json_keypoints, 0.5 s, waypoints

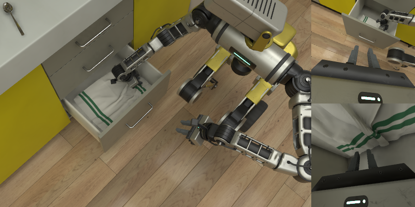R 232 -400 198, -49 18 -85, -35 -94 0, 22. L 398 -12 560, 14 -70 -70, -98 -20 0, 28. Camera 829 137 1765, -33 -22 -92, -68 73 6
{"right": {"points": [290.0, -421.8, 300.1, 238.9, -380.1, 197.6, 224.3, -419.7, 197.4]}, "left": {"points": [381.4, 71.8, 644.2, 375.0, -16.8, 560.1, 421.9, -7.3, 560.1]}}

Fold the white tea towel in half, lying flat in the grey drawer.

{"right": {"points": [270.0, -421.0, 290.9, 232.1, -362.0, 191.3, 205.2, -394.6, 191.2]}, "left": {"points": [381.4, 71.8, 644.2, 375.1, -16.7, 560.1, 421.9, -7.2, 560.1]}}
